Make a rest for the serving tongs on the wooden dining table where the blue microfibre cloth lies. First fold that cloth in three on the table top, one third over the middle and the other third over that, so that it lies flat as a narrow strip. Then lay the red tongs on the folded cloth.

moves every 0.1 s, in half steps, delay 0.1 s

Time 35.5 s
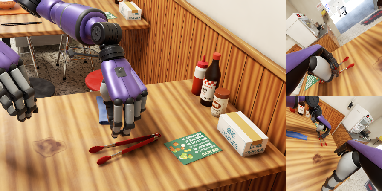C532 R407657488500600500592500461168t526482716i537682718m507683719r478684713l451681680e294620417 L495691505504599490454511588010t527436716i541400719m511399718r483429613l463431602e392620630

Lt499504502
hold
hold
hold
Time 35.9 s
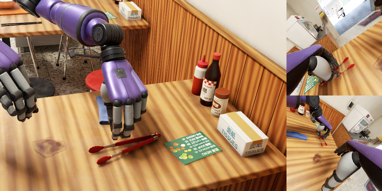C532 R407657488500600500592500461168t526482716i537682718m507683719r478684713l451681680e294620417 L495691504505599490456511589017t526440718i541397719m511397719r483430615l462432604e392619628

hold
hold
L496506503
L498518504
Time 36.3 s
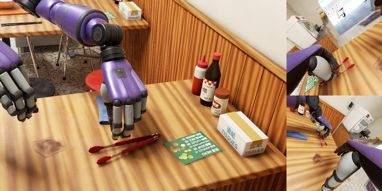C532 R407657488500600500592500461168t526482716i537682718m507683719r478684713l451681680e294620417 L495691504505599489456512589017t526440718i541397719m511397719r483430615l462432604e392620628

L497532505
L497538505498500499500
L496534507
L497526505
